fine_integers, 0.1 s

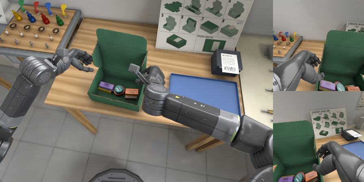R 570 -151 965, 39 49 -78, 78 -62 0, 31, tips 15 24 124, 21 70 126, 4 69 125, -13 70 122, -27 71 109. L 621 67 967, 14 -61 -78, -97 -23 0, 31, tips 15 -24 125, 21 -71 125, 3 -69 125, -12 -70 122, -27 -71 109. Base. Camera 213 -151 1528, 46 3 -89, 4 -100 -1
57019,-15067,96537,-24476,-11820,-8602,3073,1482,2386,12438,2078,7029,12575,390,6888,12544,-1253,6964,12169,-2713,7149,10906,62055,6723,96723,20598,-16355,7190,3057,1512,-2438,12473,2083,-7096,12532,344,-6895,12546,-1211,-6993,12186,-2741,-7139,10914,0,0,0

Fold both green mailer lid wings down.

56720,-14727,96397,-24944,-11355,-8588,3025,1455,2306,12474,2178,7029,12475,392,6905,12550,-1252,6981,12173,-2718,7159,10908,61510,6459,96487,21020,-16138,7204,2972,1500,-2450,12471,2118,-6971,12531,341,-6900,12543,-1209,-6999,12183,-2703,-7141,10912,6,1,1
